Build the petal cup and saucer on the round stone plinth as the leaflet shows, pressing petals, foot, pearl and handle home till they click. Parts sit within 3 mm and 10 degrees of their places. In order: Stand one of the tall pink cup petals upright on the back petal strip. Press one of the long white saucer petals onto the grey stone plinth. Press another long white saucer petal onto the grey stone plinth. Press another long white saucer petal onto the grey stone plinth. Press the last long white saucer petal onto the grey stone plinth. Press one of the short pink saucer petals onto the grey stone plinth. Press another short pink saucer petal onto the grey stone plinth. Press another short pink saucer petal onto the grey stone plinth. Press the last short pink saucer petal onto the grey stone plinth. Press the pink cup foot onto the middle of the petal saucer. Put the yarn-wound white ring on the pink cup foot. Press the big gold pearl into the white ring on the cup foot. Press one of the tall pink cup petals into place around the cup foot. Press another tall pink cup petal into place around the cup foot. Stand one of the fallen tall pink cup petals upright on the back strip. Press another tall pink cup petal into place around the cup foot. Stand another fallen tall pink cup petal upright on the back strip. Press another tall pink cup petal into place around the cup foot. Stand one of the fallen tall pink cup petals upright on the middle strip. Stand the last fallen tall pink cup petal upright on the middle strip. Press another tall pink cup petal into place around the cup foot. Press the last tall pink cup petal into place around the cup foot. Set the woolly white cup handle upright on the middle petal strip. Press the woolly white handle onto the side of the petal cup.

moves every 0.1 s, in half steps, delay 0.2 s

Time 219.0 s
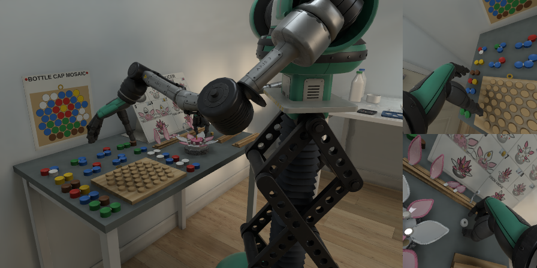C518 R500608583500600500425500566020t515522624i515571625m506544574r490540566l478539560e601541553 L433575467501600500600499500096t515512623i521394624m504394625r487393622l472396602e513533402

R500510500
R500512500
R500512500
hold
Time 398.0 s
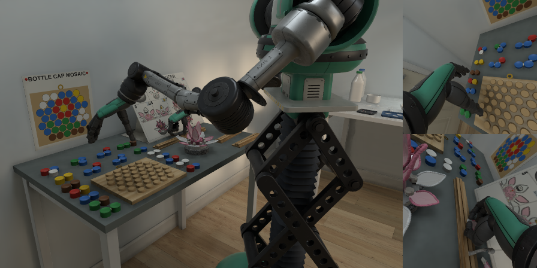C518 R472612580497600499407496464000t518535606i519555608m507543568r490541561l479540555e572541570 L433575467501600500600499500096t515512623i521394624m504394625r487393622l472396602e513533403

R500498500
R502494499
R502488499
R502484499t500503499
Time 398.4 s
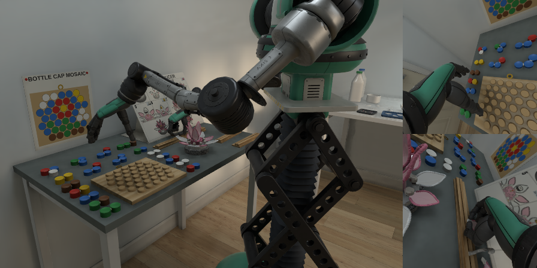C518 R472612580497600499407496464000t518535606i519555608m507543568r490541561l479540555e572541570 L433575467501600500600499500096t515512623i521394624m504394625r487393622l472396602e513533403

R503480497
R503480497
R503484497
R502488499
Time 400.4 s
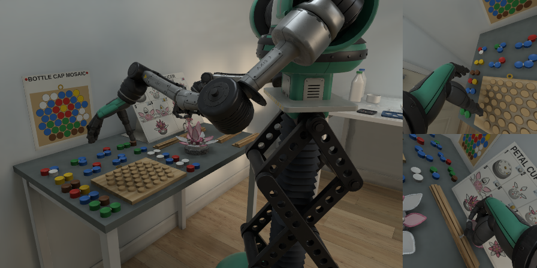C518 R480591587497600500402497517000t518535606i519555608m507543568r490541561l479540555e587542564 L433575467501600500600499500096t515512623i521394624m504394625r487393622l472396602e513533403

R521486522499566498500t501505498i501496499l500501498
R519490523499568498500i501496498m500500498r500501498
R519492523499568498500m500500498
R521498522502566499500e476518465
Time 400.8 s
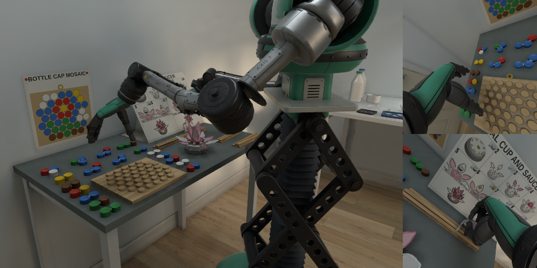C518 R484588591497600500420498560000t518536606i519555609m507544566r490542559l478541553e586549551 L433575467501600500600499500096t515512623i521394624m504394625r487393622l472396602e513533403

R522502521500566497500e478512482
R521506522499566498500e476506499
R521510522499566498500e468508495
R519514523499566498500e468506505
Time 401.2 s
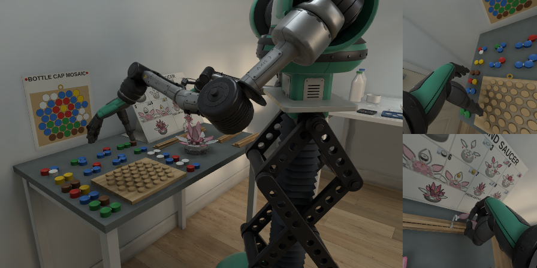C518 R489589596498600501456499590000t518536606i519555609m507544565r490542558l478541553e581552545 L433575467501600500600499500096t515512623i521394624m504394625r487393622l472396602e513533403

R521516522499566498500e460508499
R518518522500566500500e457506504
R518522519500566500500e455504506
R519526520500566500500t500504498e449504501
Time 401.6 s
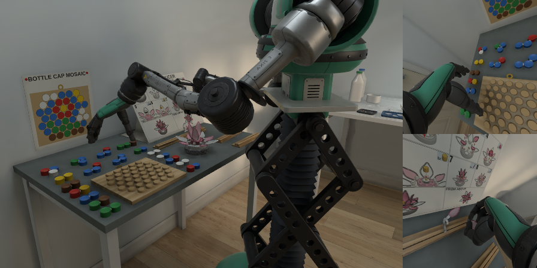C518 R493592601499600501502499600000t518536606i519555609m507544565r490542558l478541553e574553545 L433575467501600500600499500096t515512623i521394624m504394625r487393622l472396602e513533403

R519526520499566498500t500503498i500497498e443506490
R515528519497560500500t500504498i500496498m500500501
R513530515500552500500
R512534511500536500500t501504498
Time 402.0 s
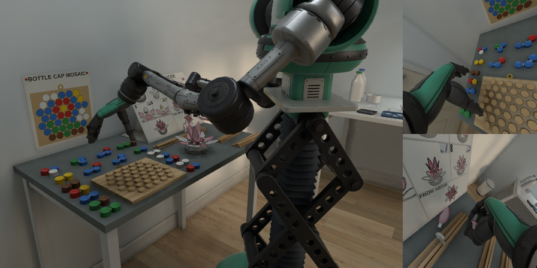C518 R497598605499600500550500587000t517536606i519555609m507544565r490542558l478541553e563554544 L433575467501600500600499500096t515512623i521394624m504394625r487393622l472396602e513533403

R510538510500520500500t501503498i501497498r499500501
R508536506500508500500m500500501r500499501l500499501
R503530503m500500502r500499502
R500520500i500497499l501499502e502498506
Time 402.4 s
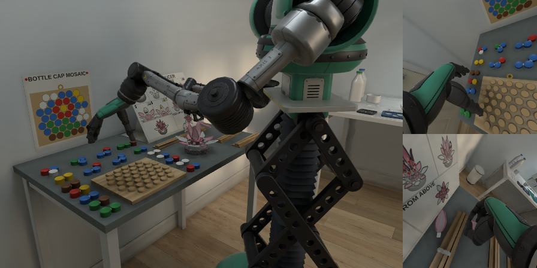C518 R499605606499600500561500579000t518536606i519555609m507544566r490542559l478541553e558554543 L433575467501600500600499500096t515512623i521394624m504394625r487393622l472396602e513533403

R499510498500500500500e506496513
Re508496516
hold
R501500502
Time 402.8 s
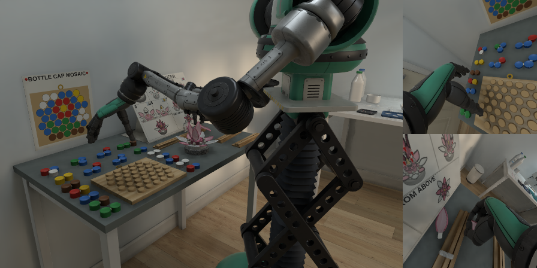C518 R499608606500600501561500579000t518536606i518555609m507544567r490541560l479540555e559554545 L433575467501600500600499500096t515512623i521394624m504394625r487393622l472396602e513533403

R500500500
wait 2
R496500493
R493502485
R489504480
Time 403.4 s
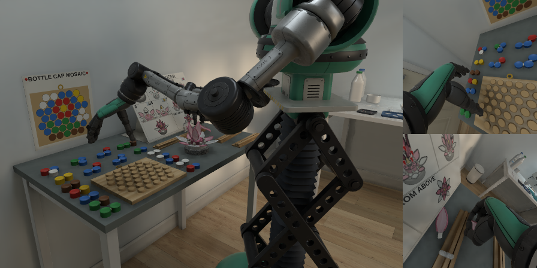C518 R499608606500600501561500579000t518536606i518555609m507544567r490541560l479540555e559554545 L433575467501600500600499500096t515512623i521394624m504394625r487393622l472396602e513533403

R488504479
R488506479
R492508484e497500500
R495510491e502498509
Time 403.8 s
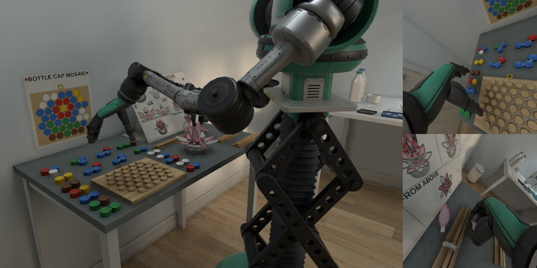C518 R496609602500600501561500579000t518536606i518555609m507544567r490541560l479540555e558554543 L433575467501600500600499500096t515512623i521394624m504394625r487393622l472396602e513533403

R500508497e505498512
R500504500e504498507
R500502500
hold
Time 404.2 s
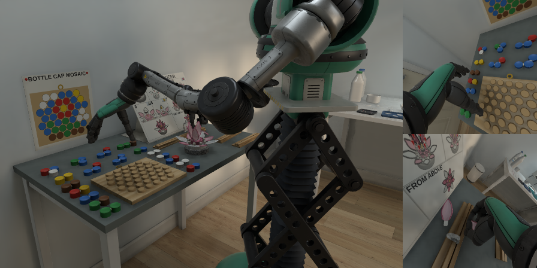C518 R496610601500600501561500579000t518536606i518555609m507544567r490541560l479540555e558554545 L433575467501600500600499500096t515512623i521394624m504394625r487393622l472396602e513533403

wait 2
R500500500
R500502500
R500506500
R500508500
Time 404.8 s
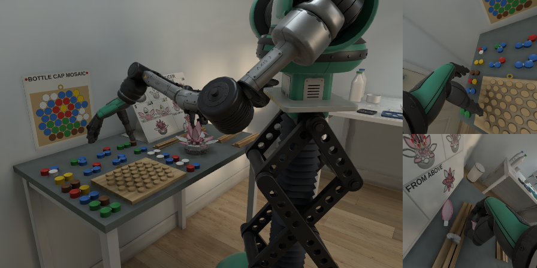C518 R496611601500600501561500579000t518536606i518555609m507544567r490541560l479540555e558554545 L433575467501600500600499500096t515512623i521394624m504394625r487393622l472396602e513533403

R500508500
R502510499
R502512499
hold
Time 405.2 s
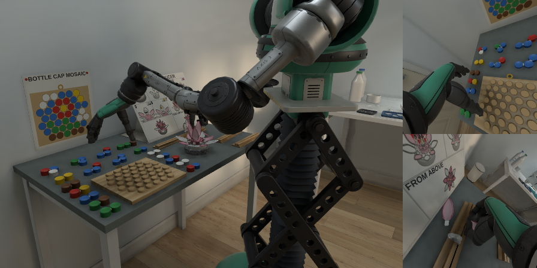C518 R496612601500600501561500579000t518536606i518555609m507544567r490541560l479540555e558554545 L433575467501600500600499500096t515512623i521394624m504394625r487393622l472396602e513533403

R500498500t500502499m500500501
hold
hold
hold
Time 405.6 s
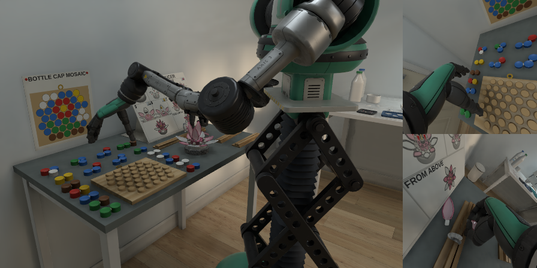C518 R496612600500600501561500579000t518535606i519555609m507544568r490541560l479540555e558554544 L433575467501600500600499500096t515512623i521394624m504394625r487393622l472396602e513533403

hold
hold
Rt500502500i500499499
R500498500t501500500i500499500
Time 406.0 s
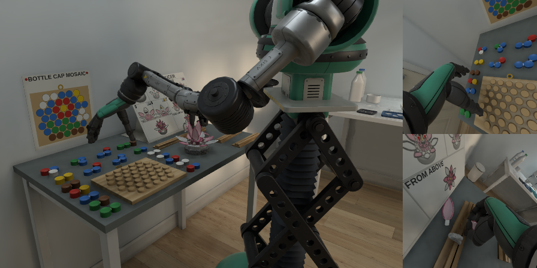C518 R496612601500600501561500579000t518535606i519555609m507544568r490541560l479540555e558554545 L433575467501600500600499500096t515512623i521394624m504394625r487393622l472396602e513533403

Rt500499500i500501500
Rt500498500i500502500
Rt500497500i500503500
Rt500494500i499508499m500500502r500500502l500500501
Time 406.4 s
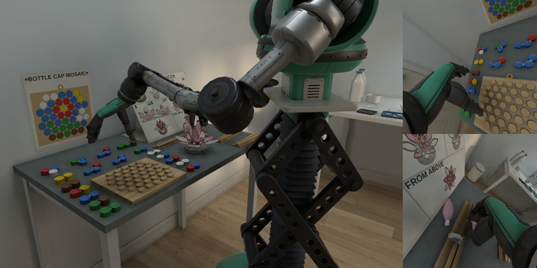C518 R496612601500600501561500579000t518535606i519555609m507544568r490541560l479540555e558554545 L433575467501600500600499500096t515512623i521394624m504394625r487393622l472396602e513533403

Rt500495501m500499503r500499503l500499502
Rt500498500m500499504r500498503l500499503
Rm499500504r500499503
Rt500501500l500500502
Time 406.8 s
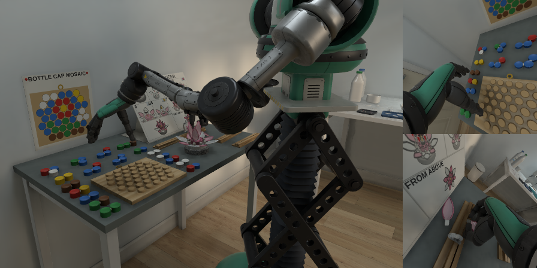C518 R496612601500600501561500579009t518529606i518563608m507544570r490541562l479539556e558554545 L433575467501600500600499500096t515512623i521394624m504394625r487393622l472396602e513533403

Rr500500502l500500502
Rm500500501
R500498500
hold
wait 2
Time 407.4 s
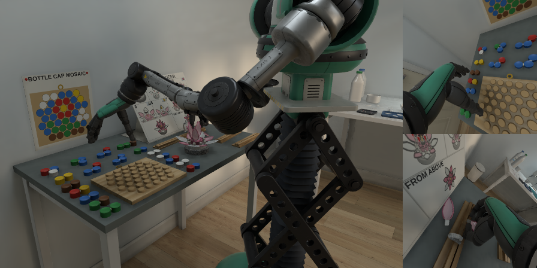C518 R496612601500600501561500579009t518530606i518564608m506543574r490540566l479539559e558554545 L433575467501600500600499500096t515512623i521394624m504394625r487393622l472396602e513533403

R502492499
R500486500
R498476501
R494470508t499503500i500497500
R484472521500494500500t500505500i501495500
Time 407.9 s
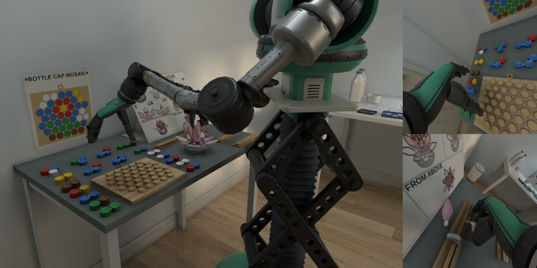C518 R495609601499600501561500579008t518530606i518564608m506543574r490540566l479539559e558554545 L433575467501600500600499500096t515512623i521394624m504394625r487393622l472396602e513533403

R473480533500486500500i501495500
R468492537499478498500i500495500
R470500533499474498500i500497500
R478506526500478500500t500501500
